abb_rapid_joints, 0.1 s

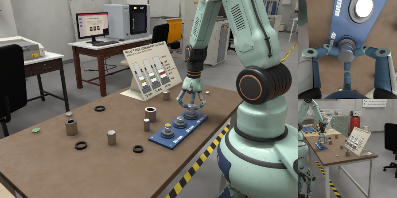R joints 59 16 139 17 23 -29, 148 -274 60, 0 0 -100, 69 -72 0, 34, tips 0 -29 132, 21 11 131, -20 11 132. Torso joints 282. Base. Camera 311 693 511, 3 -92 -39, -100 -3 0
MoveAbsJ [59.0,15.6,139.0,17.3,22.6,-28.6], vmax, fine, tool0;
g_MoveTo 34.2;
Set_thumb [0.0,-28.6,132.3];
Set_index [20.5,11.4,131.4];
Set_middle [-20.3,11.4,131.7];
Set_torso [282.5];
Set_base [0.0,0.0,0.0];

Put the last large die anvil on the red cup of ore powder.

MoveAbsJ [59.0,15.7,138.9,17.3,22.5,-28.7], vmax, fine, tool0;
g_MoveTo 19.7;
Set_thumb [0.0,-23.6,131.3];
Set_index [14.5,7.4,129.4];
Set_middle [-13.3,7.4,127.7];
Set_base [0.0,0.1,0.0];
